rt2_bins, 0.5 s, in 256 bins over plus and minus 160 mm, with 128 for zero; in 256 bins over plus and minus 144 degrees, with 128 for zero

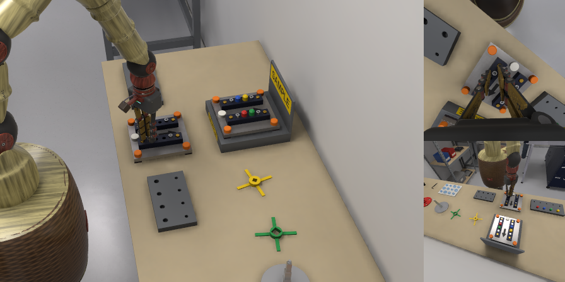R 420 262 64, 0 0 -100, -61 79 0, 18. Base. Camera 308 -1055 1298, 17 70 -69, 97 -23 0

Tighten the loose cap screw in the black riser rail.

0 128 128 127 128 128 151 255 128 128 128
